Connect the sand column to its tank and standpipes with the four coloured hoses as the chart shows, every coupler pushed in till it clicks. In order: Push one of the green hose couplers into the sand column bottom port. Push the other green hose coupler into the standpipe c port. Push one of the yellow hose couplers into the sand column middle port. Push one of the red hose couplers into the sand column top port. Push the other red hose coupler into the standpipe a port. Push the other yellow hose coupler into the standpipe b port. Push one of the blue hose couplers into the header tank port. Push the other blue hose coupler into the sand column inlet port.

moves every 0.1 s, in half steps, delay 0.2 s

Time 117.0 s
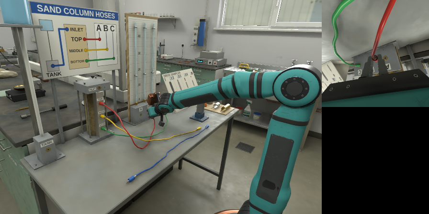C520 R490620522460565565415500448014

R483502515502466501500
R481502516502468501500
R482502516500470500500
R482502514500472500500
R485500510501476501500
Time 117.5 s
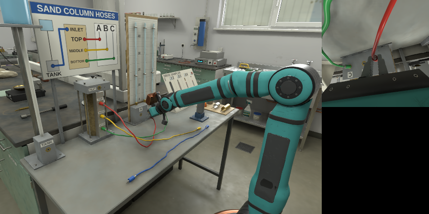C520 R487621524448565556426500432014

R489498508501480501500
R491498505
hold
hold
R502498499500498500500
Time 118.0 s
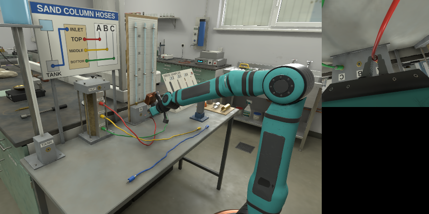C520 R484621526441564549436500423014

hold
R502498499
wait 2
R497496500501500502500
R493496503
R487498506503500503500
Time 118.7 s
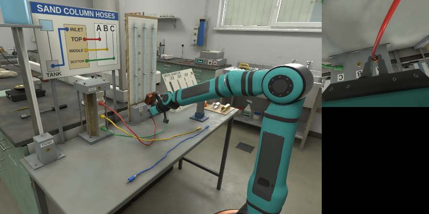C520 R484621527441564548437500422014

R484498508503500503500
R485498510503500503500
R485496510
R488496507
R489496506
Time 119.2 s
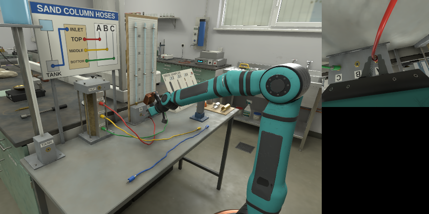C520 R482621528440563549437500422014

hold
hold
hold
hold
hold
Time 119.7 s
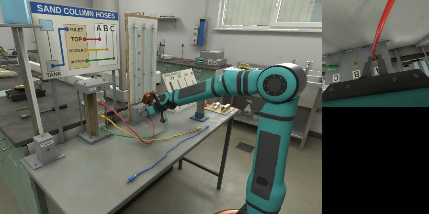C520 R480621529439562549437500422014

hold
R500500497
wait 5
R500498500
R498498504
R497498505
R494498505
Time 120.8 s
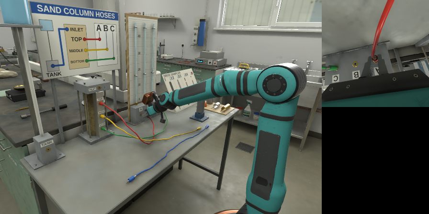C520 R480622529439562549437500422014

R494498505
R494498505
R491498505
R491498505
R489498506
